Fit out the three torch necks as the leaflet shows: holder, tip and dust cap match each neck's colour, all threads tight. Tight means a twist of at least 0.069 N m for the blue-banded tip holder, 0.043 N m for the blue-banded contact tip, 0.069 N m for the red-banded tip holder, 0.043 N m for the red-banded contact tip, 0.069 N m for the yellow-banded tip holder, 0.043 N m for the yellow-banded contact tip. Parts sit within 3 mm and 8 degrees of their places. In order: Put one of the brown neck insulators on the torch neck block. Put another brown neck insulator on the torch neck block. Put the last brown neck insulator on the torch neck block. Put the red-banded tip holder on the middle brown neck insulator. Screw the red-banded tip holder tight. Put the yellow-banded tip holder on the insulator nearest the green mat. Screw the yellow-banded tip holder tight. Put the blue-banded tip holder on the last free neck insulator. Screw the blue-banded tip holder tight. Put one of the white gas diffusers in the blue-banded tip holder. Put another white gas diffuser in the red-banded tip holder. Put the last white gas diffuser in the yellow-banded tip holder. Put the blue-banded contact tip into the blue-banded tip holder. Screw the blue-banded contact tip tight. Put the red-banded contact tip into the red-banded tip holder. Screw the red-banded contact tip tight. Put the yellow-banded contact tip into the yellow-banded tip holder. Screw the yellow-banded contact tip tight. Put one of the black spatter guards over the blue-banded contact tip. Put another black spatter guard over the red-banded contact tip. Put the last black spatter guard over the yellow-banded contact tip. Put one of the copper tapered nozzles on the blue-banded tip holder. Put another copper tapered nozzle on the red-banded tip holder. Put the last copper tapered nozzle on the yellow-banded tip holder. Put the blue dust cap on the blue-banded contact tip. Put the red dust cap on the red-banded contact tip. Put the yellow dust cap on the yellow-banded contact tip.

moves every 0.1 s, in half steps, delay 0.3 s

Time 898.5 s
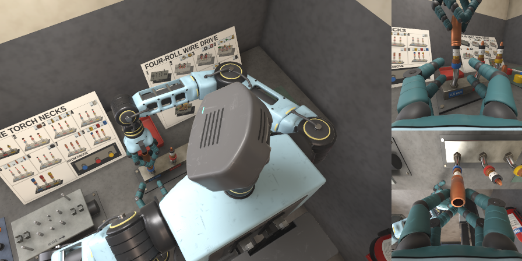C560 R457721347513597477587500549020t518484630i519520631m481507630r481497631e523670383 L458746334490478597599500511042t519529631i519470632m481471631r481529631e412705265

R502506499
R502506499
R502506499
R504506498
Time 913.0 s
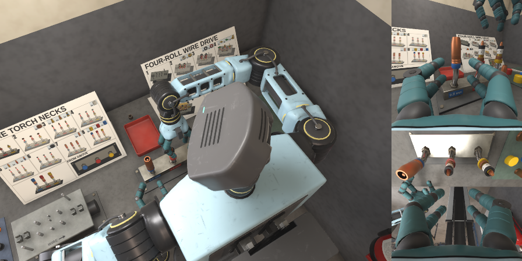C560 R491718359511597478587501549042t519471631i519529631m481529631r481471631e555669400 L458746334490478597599500511042t519529631i519470632m481471631r481529631e412705265

R624522539
R622536538
R619550537
R615558537
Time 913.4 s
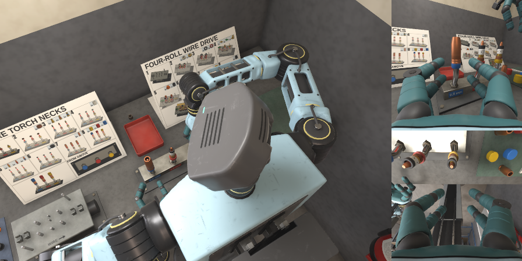C560 R510719366511597478587501549042t519471631i519529631m481529631r481471631e577670401 L458746334490478597599500511042t519529631i519470632m481471631r481529631e412705265

R613562538
R611562539
R611564539
R606564538
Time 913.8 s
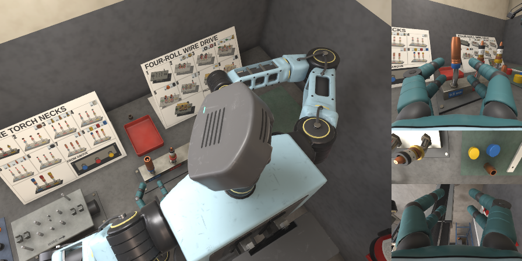C560 R529728372511597477587501549042t519471631i519529631m481529631r481471631e598672395 L458746334490478597599500511042t519529631i519470632m481471631r481529631e412705265

R593568533
R577574525
R550576515
R530572509
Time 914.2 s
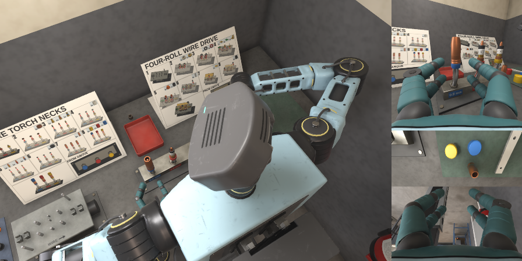C560 R544737378512597477587501549042t519471631i519529631m481529631r481471631e614671385 L458746334490478597599500511042t519529631i519470632m481471631r481529631e412705265

R513558501
R505542498
R501524497
R501512497
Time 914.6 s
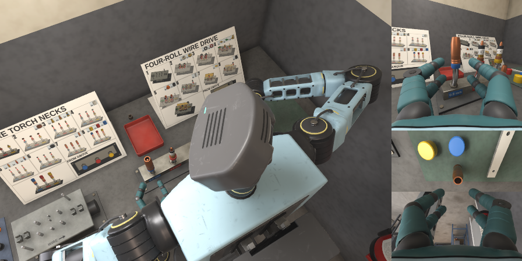C560 R552750381512596477587501549042t519471631i519529631m481529631r481471631e617673382 L458746334490478597599500511042t519529631i519470632m481471631r481529631e412705266

hold
hold
hold
hold
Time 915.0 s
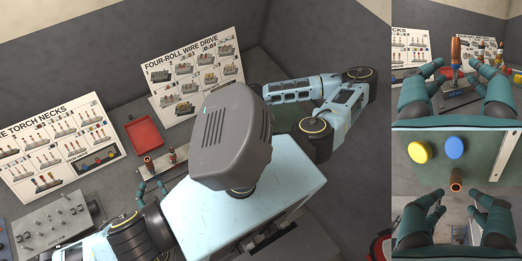C560 R553753381512597477587500549042t519471631i519529631m481529631r481471631e617674382 L458746334490478597599500511042t519529631i519470632m481471631r481529631e412705266

hold
R499498498
R497498497
hold
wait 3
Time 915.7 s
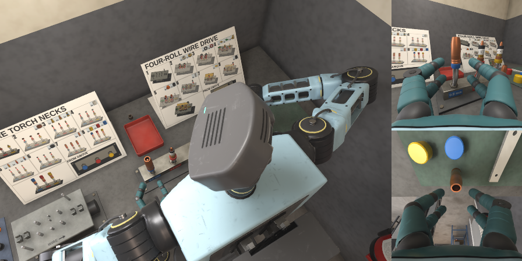C560 R552753381512597477587500549042t519471631i519529631m481529631r481471631e616674382 L458746334490478597599500511042t519529631i519470632m481471631r481529631e412705266

R499502498
R499508498
R498512496
R498514496
R498514496
R499514498
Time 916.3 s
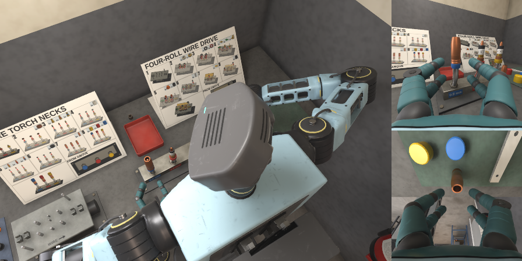C560 R552754381512597477587500549042t519471631i519529631m481529631r481471631e616674383 L458746334490478597599500511042t519529631i519470632m481471631r481529631e412705266

R502516499
R502516499
R501516497
R501514497e493500505
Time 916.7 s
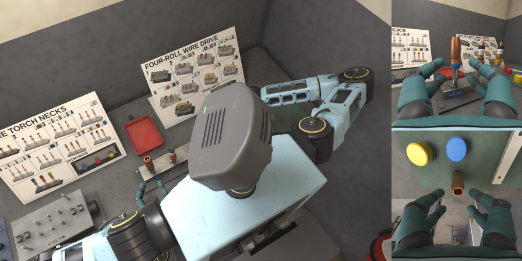C560 R552757380512597477587500549042t519471631i519529631m481529631r481471631e615675383 L458746334490478597599500511042t519529631i519470632m481471631r481529631e412705266

R499514498
R500512500
R500512500
R501512497
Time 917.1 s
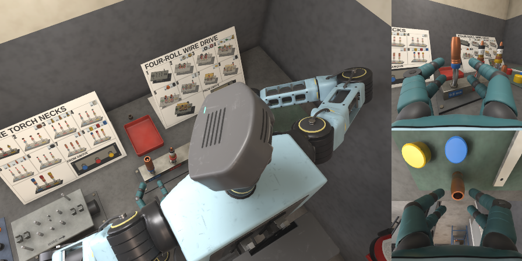C560 R552759380512597477587500549042t519471631i519529631m481529631r481471631e614676384 L458746334490478597599500511042t519529631i519470632m481471631r481529631e412705266

R501512497
R501510497
R499510498
hold
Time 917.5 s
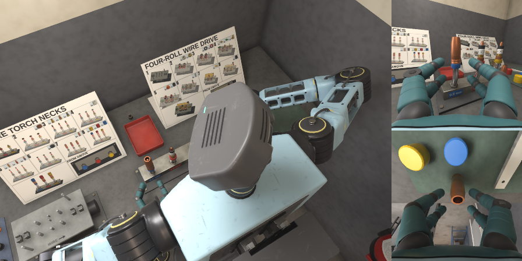C560 R552761380513597477587500549042t519471631i519529631m481529631r481471631e614676384 L458746334490478597599500511042t519529631i519470632m481471631r481529631e412705266

hold
hold
hold
hold
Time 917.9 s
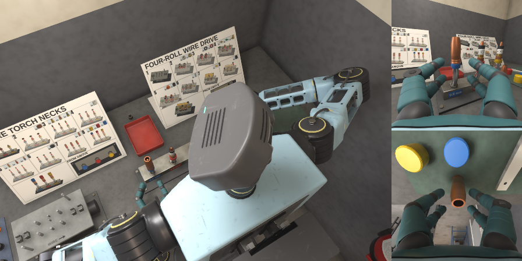C560 R551763380512597477587500549042t519471631i519529631m481529631r481471631e613677384 L458746334490478597599500511042t519529631i519470632m481471631r481529631e412705266

R504500498
R504500500
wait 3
Rt500504500i500496500m500495500r500505500
hold
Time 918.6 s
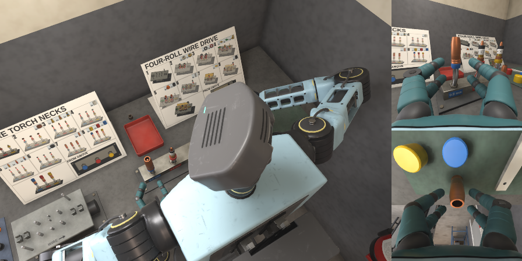C560 R552763381512597477587500549042t519471631i519529631m481529631r481471631e614677384 L458746334490478597599500511042t519529631i519470632m481471631r481529631e412705266

Rt500504500i500496500
Rt500504500i500496500m500495500r500505500
Rt500504500i500496500m500496500r500504500
Rt500504500i500496500m500496500r500504500
Rt500504500i500496500m500496500r500504500
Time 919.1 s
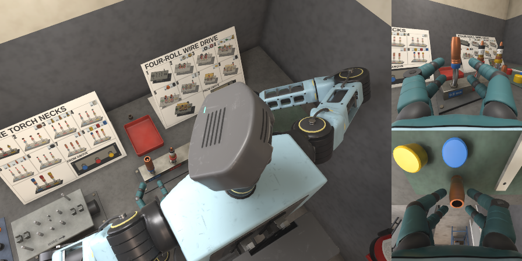C560 R552763381512597477587500549032t519476631i519524631m481523631r481477631e614677384 L458746334490478597599500511042t519529631i519470632m481471631r481529631e412705266

Rt500504500i500496500m500496500r500504500
Rt500504500i500496500m500496500r500504500
Rt500499500i500501500m500496500r500504500
Rm500496500r500504500
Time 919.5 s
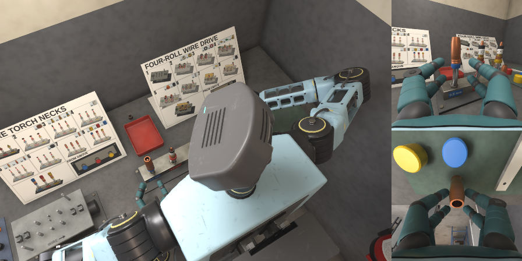C560 R552763381512597477587500549024t519480631i519521631m481519631r481481631e614677384 L458746334490478597599500511042t519529631i519470632m481471631r481529631e412705266

Rm500496500r500504500
Rm500496500r500504500
Rm500496500r500504500
Rm500496500r500504500
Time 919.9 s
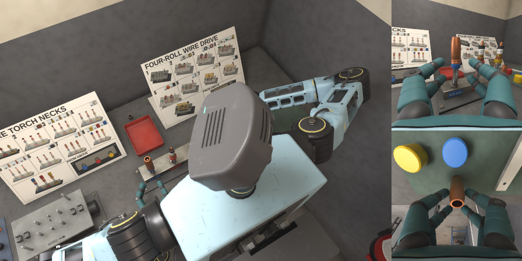C560 R552763381512597477587500549026t519479631i519522631m481515631r481485631e614677384 L458746334490478597599500511042t519529631i519470632m481471631r481529631e412705266

Rt500502499i500496499m500497499r500503499
Rt500508498i500488497m500491496r500509496
Rt500504500i500496500m500496500r500504500
Rt500498501i500502501
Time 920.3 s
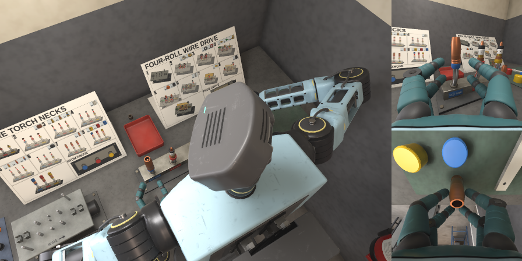C560 R552763381512597477587500549026t519479631i519522631m481511631r481489631e614677384 L458746334490478597599500511042t519529631i519470632m481471631r481529631e412705266

hold
Rm500497501r500503501
Rt500504499i500494498m500496498r500504498
Rt500510497i500486496m500489495r500511495
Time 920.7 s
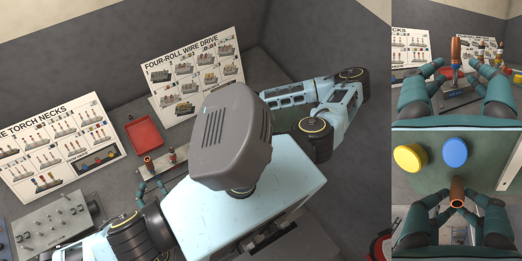C560 R552763381512597477587500549027t519479631i519522631m481507631r481493631e614677384 L458746334490478597599500511042t519529631i519470632m481471631r481529631e412705266

Rt500514495i500479492m500483490r500517490
Rt500513495m500483490r500517490
hold
Ri500480492m500484491r500516491
Rt500508498i500486495m500489495r500511495
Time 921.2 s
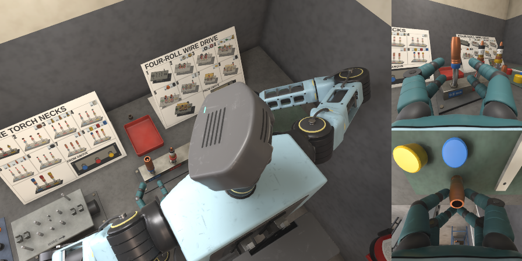C560 R552763381512597477587500549021t519482630i519519631m481505630r481495630e613677384 L458746334490478597599500511042t519529631i519470632m481471631r481529631e412705266

Rt500505499i500491497m500494497r500506497
hold
hold
hold
hold
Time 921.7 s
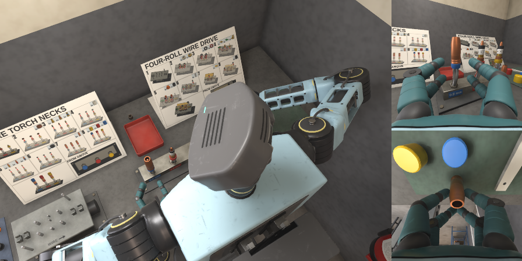C560 R552763381512597477587500549022t519481631i519520631m481506630r481494630e613677384 L458746334490478597599500511042t519529631i519470632m481471631r481529631e412705266

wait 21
Rt500507498i500490497m500492496r500508496
hold
hold
hold
hold
hold
hold
Rt500503499i500495498m500496498r500504498
Rt500499500i500499500m500500501r500500501
Rt500498500i500502500m500502500r500498500
Rt500496500i500504500m500504500r500496500
Rt500494500i500507500m500512500r500488500
Rm500514500r500486500
Rt499500500i500501500
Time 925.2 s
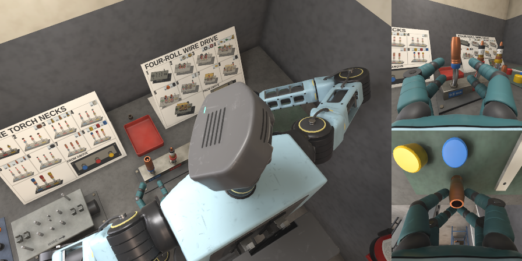C560 R552763381512597477587500549027t519479631i519522631m481508630r481492630e614677384 L458746334490478597599500511042t519529631i519470632m481471631r481529631e412705266

Rt500502500i500497500m500507500r500493500
hold
hold
Ri500499500m500501500
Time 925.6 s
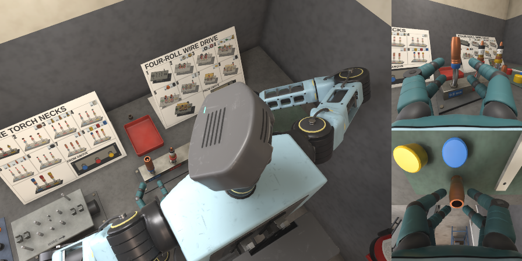C560 R552763381512597477587500549033t518476631i519525631m481521631r481479631e614677384 L458746334490478597599500511042t519529631i519470632m481471631r481529631e412705266

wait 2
Rt500504500i500495500m500496500r500504500
hold
Rt500504500
Rt500499500i500501500m500496500r500504500
Rt500499500m500496500r500504500
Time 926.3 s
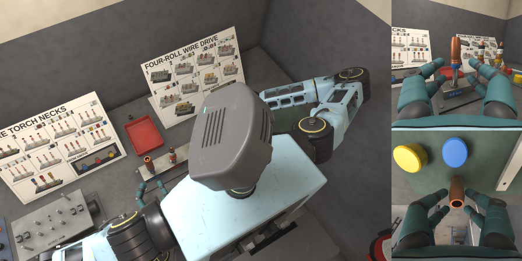C560 R552763381512597477587500549025t519479631i519521631m481520631r481480631e614677384 L458746334490478597599500511042t519529631i519470632m481471631r481529631e412705266

hold
Ri500499500m500496501r500504501
Ri500499500m500496500r500504500
Rm500496500r500504500
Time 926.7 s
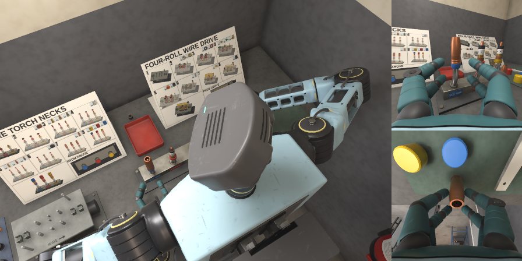C560 R552763381512597477587500549026t519479631i519522631m481516631r481484631e614677384 L458746334490478597599500511042t519529631i519470632m481471631r481529631e412705266

Rm500495500r500505500
Rm500495500r500505500
Rm500495500r500505500
Rm500495500r500505500
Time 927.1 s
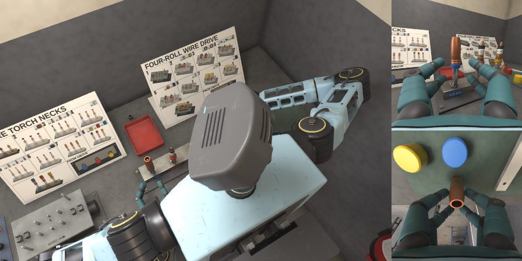C560 R552763381512597477587500549026t519479631i519521631m481512631r481488631e614677384 L458746334490478597599500511042t519529631i519470632m481471631r481529631e412705266

Rm500495500r500505500
Rt500505499i500492498m500494497r500506497
Rt500511497i500484495m500487493r500513493
Rt500514495i500479492m500482489r500518489
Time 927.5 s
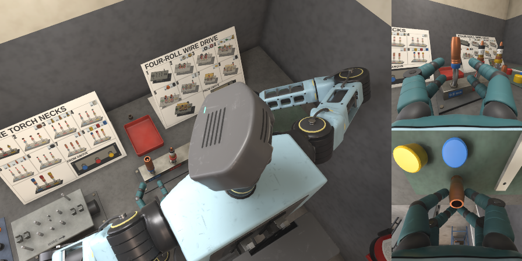C560 R552763381512597477587500549026t519479631i519521631m481507632r481493632e614677384 L458746334490478597599500511042t519529631i519470632m481471631r481529631e412705266

hold
Ri500480492
R501494497t500510497i500482494m500486493r500514493
R501486497t500506499i500488496m500491496r500509496
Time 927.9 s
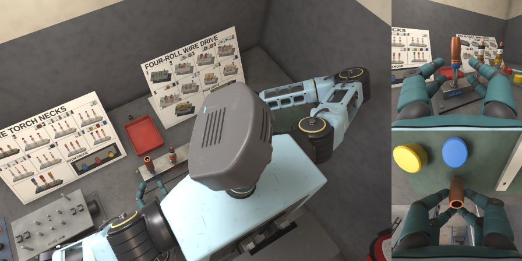C560 R552763381512597477587500549021t519482630i519519631m481505630r481495630e613677384 L458746334490478597599500511042t519529631i519470632m481471631r481529631e412705266

R499472498t500504499i500490497m500493497r500507497
R499456498t500505499
R497436499i500491497
R493420499t500507498i500489497m500490496r500510496
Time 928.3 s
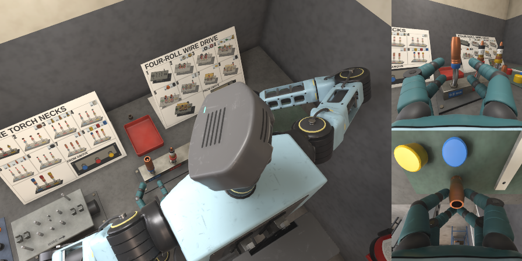C560 R552761381512597478587500549022t519481631i519519631m481506630r481494630e614676384 L458746334490478597599500511042t519529631i519470632m481471631r481529631e412705266

R474406496t500509497i500487495m500489494r500511494
R456402493t500510496i500485494m500487493r500513493
R431404491t500511496i500483493m500485492r500515492
R415410491t500512496i500481492m500483491r500517491e431492552
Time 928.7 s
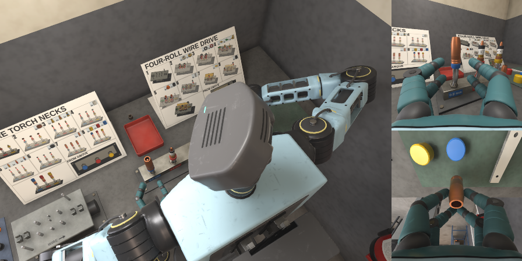C560 R551750381512597478587500549022t519481631i519519631m481506631r481494631e616673383 L458746334490478597599500511042t519529631i519470632m481471631r481529631e412705266

R404416490i500480492
R399420490
R401420489
R402420491
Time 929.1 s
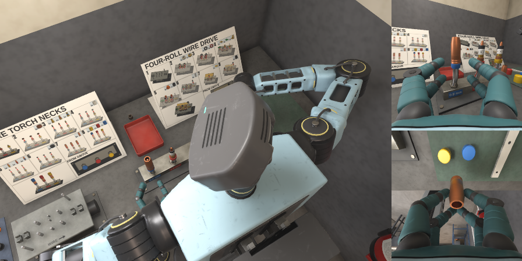C560 R539735380512597478587500549021t519482630i519519631m481505630r481495630e607672390 L458746334490478597599500511042t519529631i519470632m481471631r481529631e412705266

R404418490
R405420487
R399430479
R396442472e386474520
